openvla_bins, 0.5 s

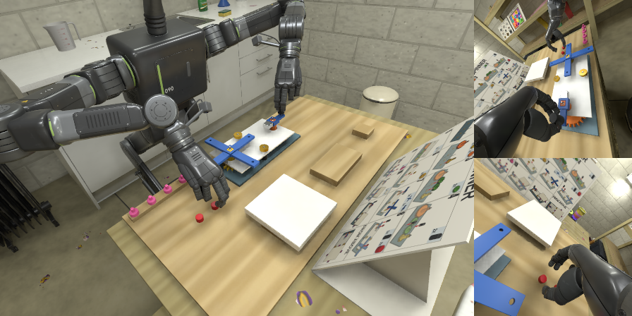R -59 87 620, 8 77 64, 71 40 -57, 40, tips 15 19 125, 23 74 126, 7 74 125, -10 40 66, -22 39 60. L 140 -168 817, 7 76 64, 20 -64 74, 14, tips 15 -32 125, 24 -59 125, 6 -61 126, -11 -42 56, -22 -42 51. Base. Camera 519, -8 -77 -64

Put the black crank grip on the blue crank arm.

128 128 128 128 128 128 107 128 128 128 128 128 128 128 128 128 128 128 128 128 128 128 128 132 132 128 128 128 2 128 127 128 128 129 128 127 129 128 128 128 128 128 128 128 128 128 128
